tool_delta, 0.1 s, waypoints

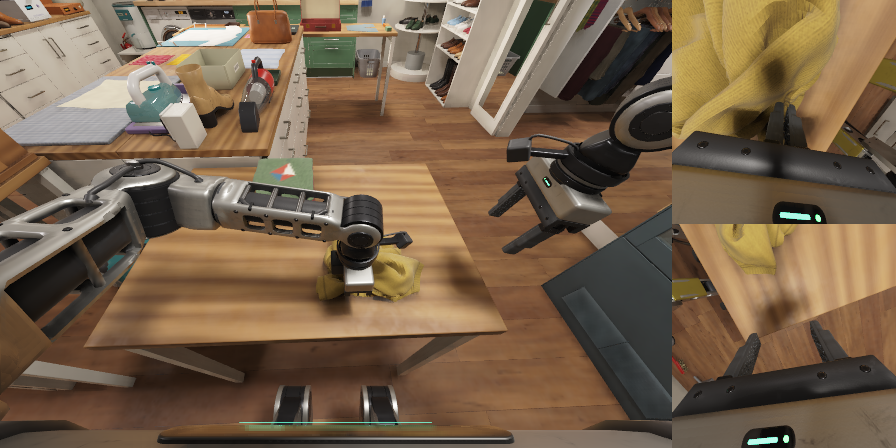R 299 308 249, -15 98 8, 11 -6 99, 70. L 37 450 210, 1 100 1, 4 1 -100, 4. Base. Head 0 50. Camera 1273, 0 77 64, 100 0 0

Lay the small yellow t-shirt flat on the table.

R500501500500499502500 L498502498499499500501 B500500500 E500500
